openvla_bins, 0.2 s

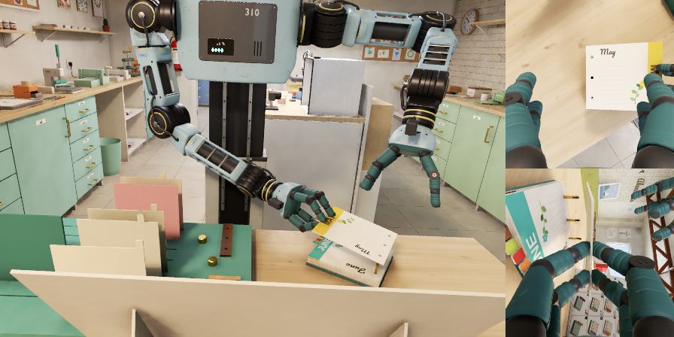R 161 111 773, 74 36 -58, 14 -91 -38, 0, tips 19 -5 130, 19 7 130, -19 6 131, -19 -5 130. L 295 46 691, -27 96 -4, -84 -21 50, 112, tips 18 66 131, 19 -66 131, -19 -66 131, -19 66 131. Base. Camera 441, 4 -94 -33

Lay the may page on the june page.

127 130 130 128 128 128 0 128 128 128 128 128 128 128 128 128 128 128 128 128 128 128 128 128 128 255 128 128 128 128 128 128 128 128 128 128 128 128 128 128 128
